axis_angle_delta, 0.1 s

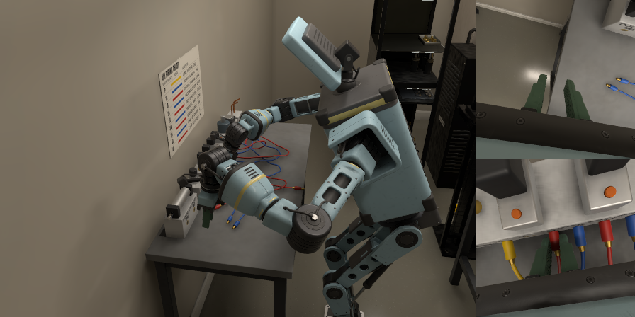R 606 -78 45, 43 1 -90, 3 -100 0, 13. L 483 446 189, 17 0 -99, 2 -100 0, 28. Base. Camera 148 1340 916, 22 -85 -48, -97 -23 -4

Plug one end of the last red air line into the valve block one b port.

right position: 0.9 -0.1 0.2; rotation: 0.00 -1.00 0.00 1.5; gripper: 0.0
left position: 0.3 0.0 -0.2; rotation: -0.09 1.00 0.00 0.2
base: 0.0 0.0 0.0
